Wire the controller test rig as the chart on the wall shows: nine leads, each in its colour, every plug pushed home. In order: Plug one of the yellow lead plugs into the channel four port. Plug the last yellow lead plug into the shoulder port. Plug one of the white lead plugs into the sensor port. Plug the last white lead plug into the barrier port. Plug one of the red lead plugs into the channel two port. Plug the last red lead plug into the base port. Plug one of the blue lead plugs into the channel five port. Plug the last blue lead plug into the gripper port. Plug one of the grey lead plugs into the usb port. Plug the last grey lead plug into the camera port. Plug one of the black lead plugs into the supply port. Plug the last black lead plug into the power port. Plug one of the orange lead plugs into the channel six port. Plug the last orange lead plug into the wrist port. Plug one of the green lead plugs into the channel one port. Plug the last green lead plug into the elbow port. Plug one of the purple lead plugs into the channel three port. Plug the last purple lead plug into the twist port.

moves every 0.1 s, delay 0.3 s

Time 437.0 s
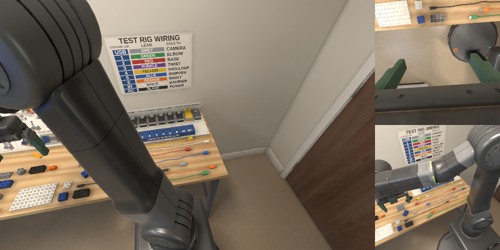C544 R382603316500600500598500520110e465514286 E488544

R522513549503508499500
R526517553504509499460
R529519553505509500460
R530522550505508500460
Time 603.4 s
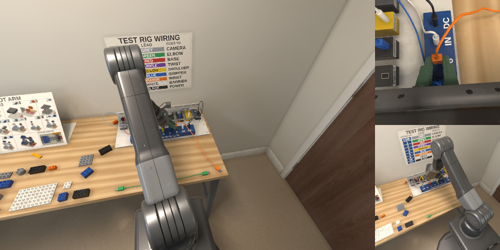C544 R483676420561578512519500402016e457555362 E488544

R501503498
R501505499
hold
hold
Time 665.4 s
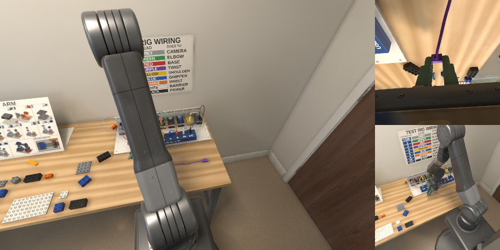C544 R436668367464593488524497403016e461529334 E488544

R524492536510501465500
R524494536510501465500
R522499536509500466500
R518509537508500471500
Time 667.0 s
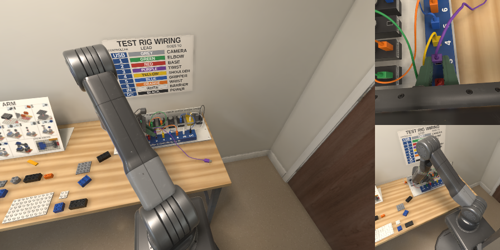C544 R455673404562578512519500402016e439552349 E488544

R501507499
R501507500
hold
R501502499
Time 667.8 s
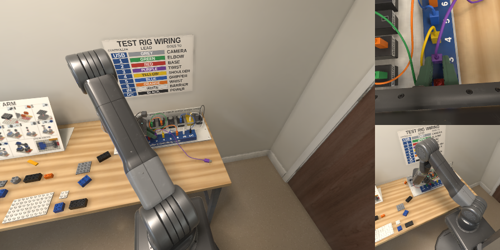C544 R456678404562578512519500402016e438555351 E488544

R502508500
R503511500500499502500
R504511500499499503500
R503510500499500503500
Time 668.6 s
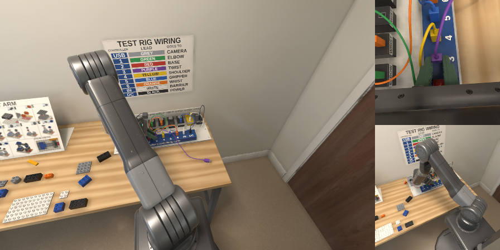C544 R456680404561579512520500402017e438556353 E488544

hold
hold
R501498500501500500515
R501498500501500500509
hold
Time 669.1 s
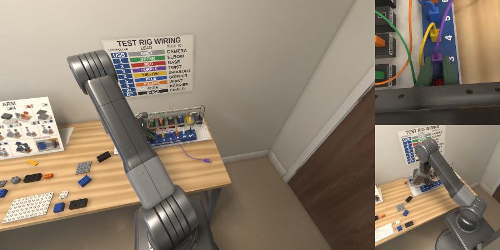C544 R456680404561578512520500402016e438556352 E488544

hold
hold
hold
R501499499
hold
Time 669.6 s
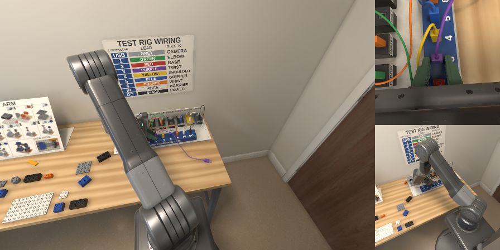C544 R456679404561578512519500402025e438556352 E488544

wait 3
R501485500
R501469500
R501451499
R502441498498499499500
R511445494492492498500
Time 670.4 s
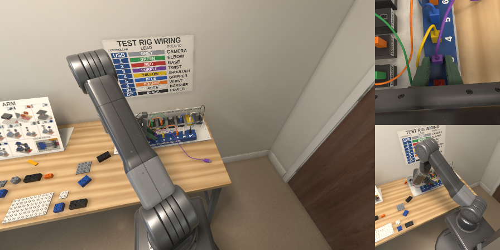C544 R456675404561578513520500402025e440551349 E488544

R521459490484485496500
R530478487478479494500
R533494486475476494500
R534503484473475495500
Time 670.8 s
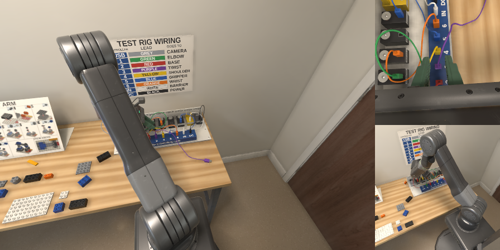C544 R459653402561578511528492404025e448538339 E488544

R534506484473476495500
R534505484473476496500
R533504483473476496500
R532502483473476497500
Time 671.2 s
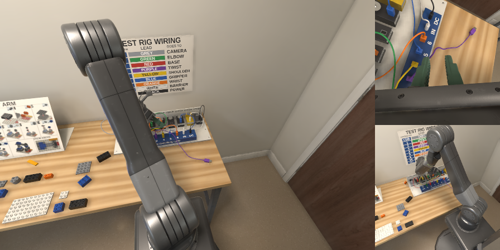C544 R472651396565576505556457429025e454535340 E488544

R531502485472476498500
R532503486472477498500
R533504485472477499500
R533505485471477499500
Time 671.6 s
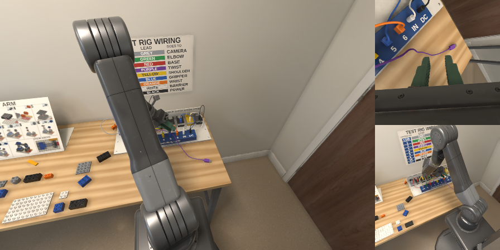C544 R484653390568574499570435469025e458534341 E488544

R533504485471477500500
R533504485471478500500
R533503486471478501500
R533505486471478502500
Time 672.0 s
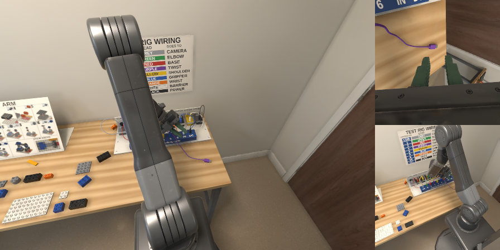C544 R498654384571570492570432523025e463534343 E488544

R533507485470478502500
R533512483470479502500
R531519483471480503500
R525534485476483503500
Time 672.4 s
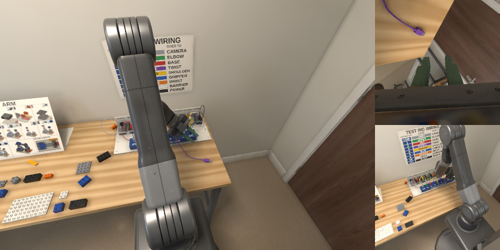C544 R514657378573567485553458574025e472536348 E488544

R518547488482488502500
R509542494490493501500
R502528499
R499513499
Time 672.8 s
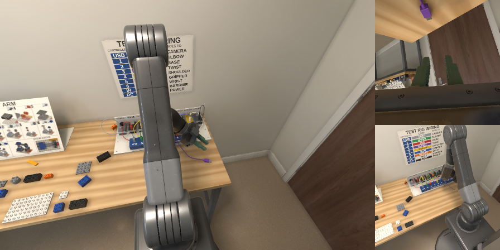C544 R525666372575563480532491594025e476542357 E488544

R499504499
hold
hold
hold
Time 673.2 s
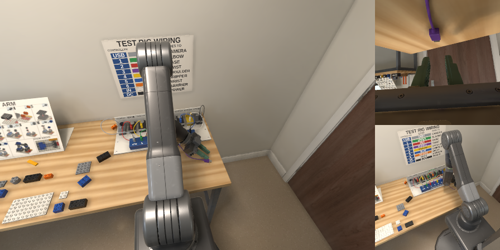C544 R528679371576562479526500596025e477554367 E488544

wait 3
R499510499500497500500
R498519499500494500500
R499520498500495500500
R500515498500497500500
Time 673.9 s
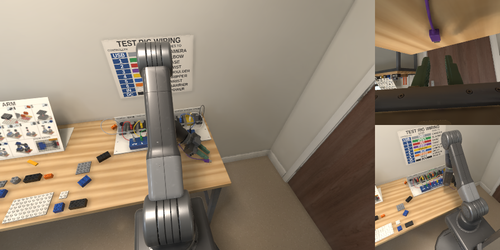C544 R527679371576562480526500597025e477554367 E488544

R501511498
R501508499
hold
R500501499
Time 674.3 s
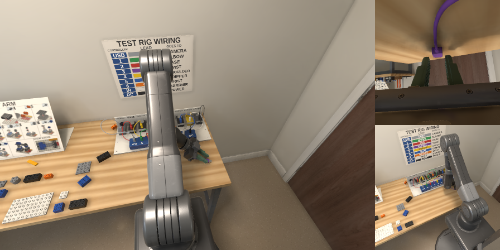C544 R527688370577562484520500598025e477562372 E488544

hold
hold
R500499500500500500475
hold
hold
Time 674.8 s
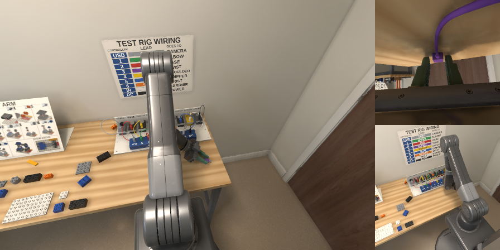C544 R527689370577562484520500598025e477563373 E488544

R500500499
hold
hold
hold
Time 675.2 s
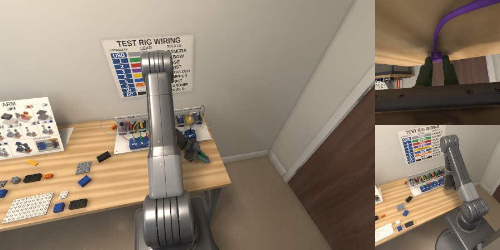C544 R527689370577562484520500598016e477563373 E488544

hold
R500487500
R500473501
R499459500
R499451499
R498448500500500501500
R496449504500500503500
R490451513499500509500
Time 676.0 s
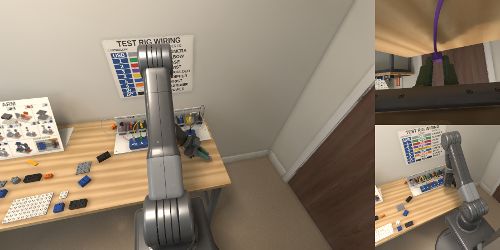C544 R527679371577562484520500598016e477553366 E488544

R483456522497499515500
R475467532497497523500
R469478540497496530500
R466486545497496534500
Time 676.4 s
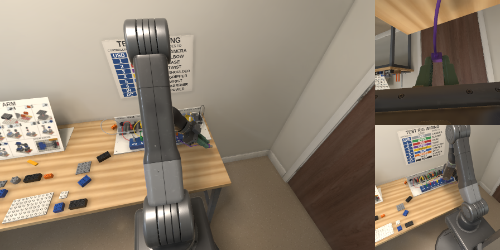C544 R524655375570569484519503598016e479531343 E488544

R464491547498495534500
R463493548499494535500
R462494548500494535500
R462493547501494535500
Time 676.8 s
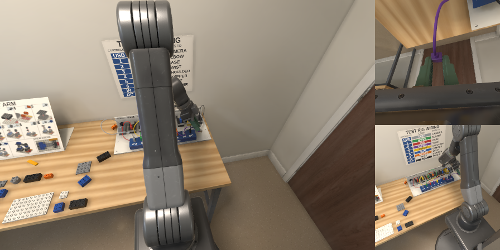C544 R511646393535592484510514599016e483528339 E488544

R462492545502494535500
R462492544503494535500
R463495542504495534500
R468508536503496531500
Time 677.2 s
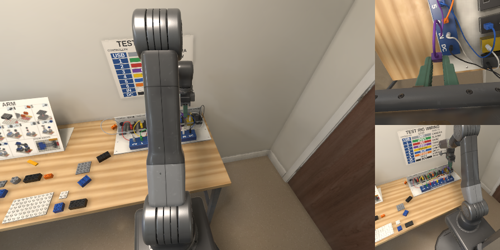C544 R496643411494599485495515599016e486532345 E488544

R475524529503497525500
R486539517502499515500
R494547506501500506500
R499550500
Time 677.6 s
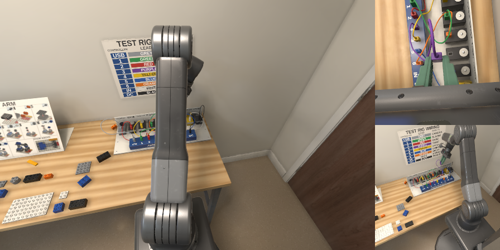C544 R480643431446583487481503598016e494548362 E488544

R500548499
R500538499
R500526499
R500513498
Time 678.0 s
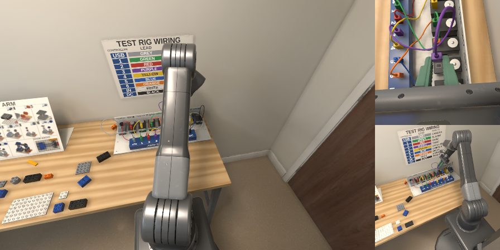C544 R477660434438578488480499598016e495557369 E488544

hold
hold
R499499499
hold
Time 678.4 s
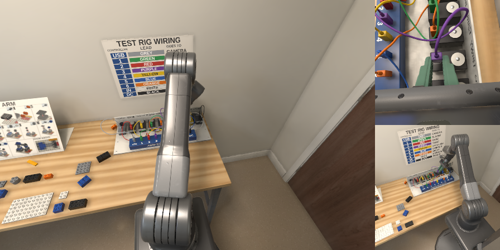C545 R477672434438578488480500598016e495564374 E488544

hold
hold
R499504497
R498508496
R498509497
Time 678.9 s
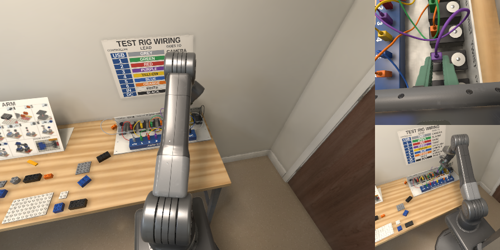C545 R477672434438578488480500598016e495564374 E488544

R499507499
R500507499
R500507499
R500505498
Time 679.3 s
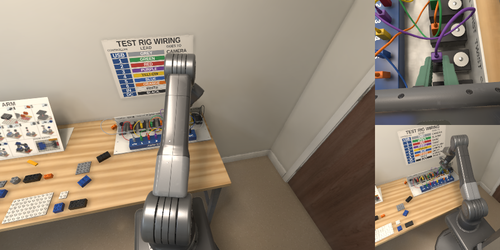C545 R476676434438578488480500598016e495566375 E488544

hold
R500502498
hold
hold
R500505498
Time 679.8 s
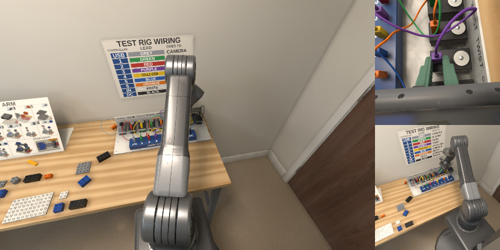C544 R477678434438577488480499598016e495567376 E488544

R499509498
R499512498500500498500
R498513498500500497500
R498512498
hold
R499505498500500500500
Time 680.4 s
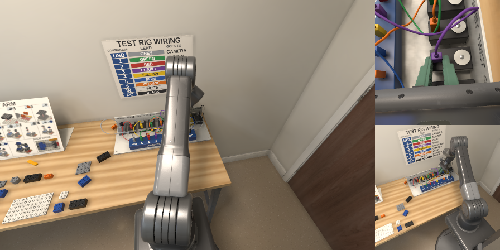C544 R477679434438578488480499598017e495568377 E488544

R500501498
R500500498500500500500
hold
hold
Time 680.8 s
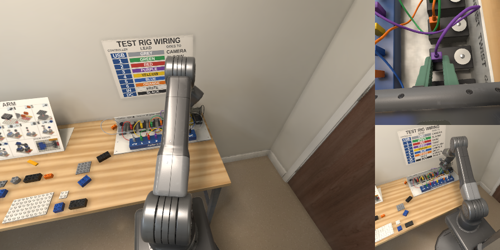C544 R477680434439578488481500598016e495568377 E488544

R499500498500500500515
R499500498500500500509
hold
hold
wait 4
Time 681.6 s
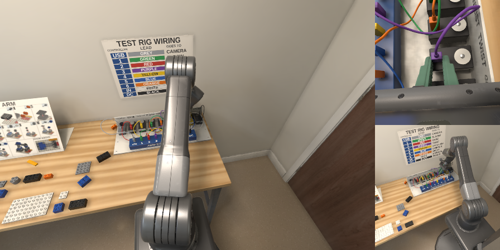C545 R477680434439578488481500598016e495568376 E488544

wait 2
R505487500
R512472502500500499500
R522458504502500492500
R528453505503500482500
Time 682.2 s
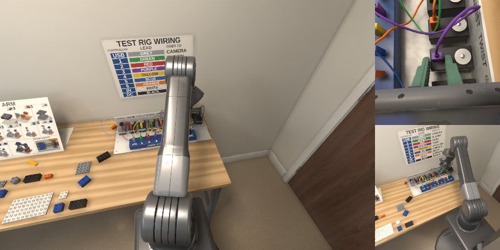C545 R477679434439578488481500598025e496567375 E488544

R529452505505500473500
R526454506506499469500
R518448505505499474500
R509442502504501482540
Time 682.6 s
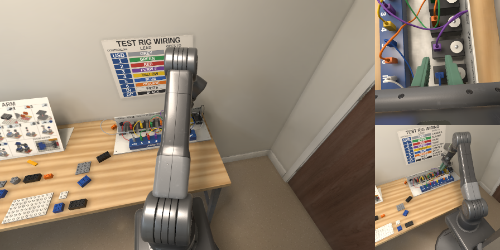C545 R485665435449585490481500598025e495557369 E488544

R501445491503509488540
R493454480504518492540
R485472472505527496540
R481488467505532500540
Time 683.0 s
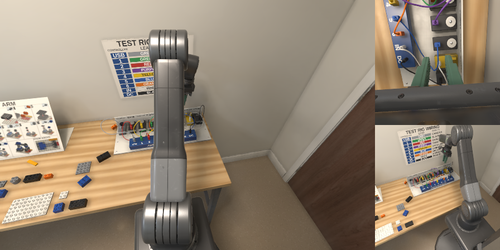C545 R494639437484599498483499598025e487539354 E488544

R479499462505534502540
R478501460505535503540
R478501460506535505520
R479500463506535506500
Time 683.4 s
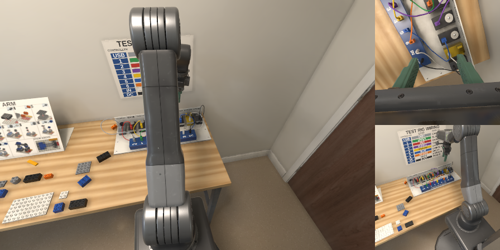C544 R489630427490599508517494598068e484529341 E488544

R480500463506534508500
R481500463506534509500
R482500462505534510500
R481501463505532511500
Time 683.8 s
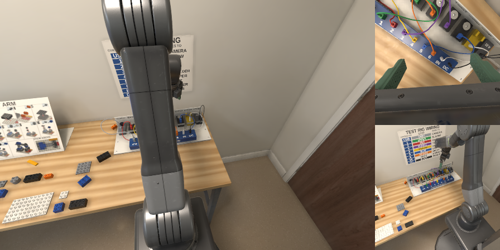C544 R479630411491597522564489576110e482520323 E488544

R485502471505525509500
R490502480503517506500
R495501490501508504500
hold
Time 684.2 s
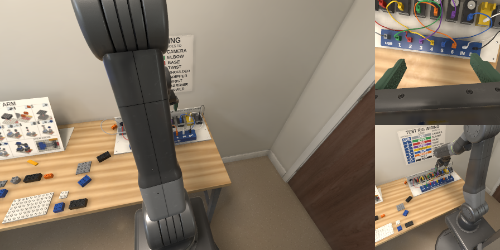C544 R470631394492593536595497530110e481514304 E488544

hold
hold
R500500499
hold
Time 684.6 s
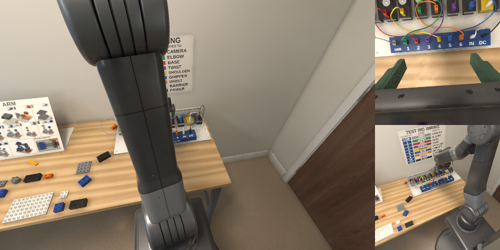C544 R468631390492592539598500520110e481513302 E488544

hold
hold
hold
hold
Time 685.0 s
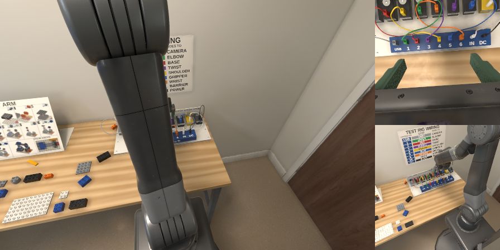C544 R468631390492592538598501520110e481513302 E488544

hold
hold
hold
hold
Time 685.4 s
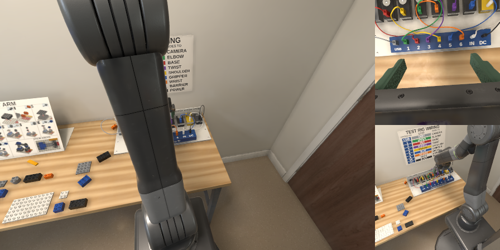C544 R468631390492592538598501520110e481513302 E488544

done
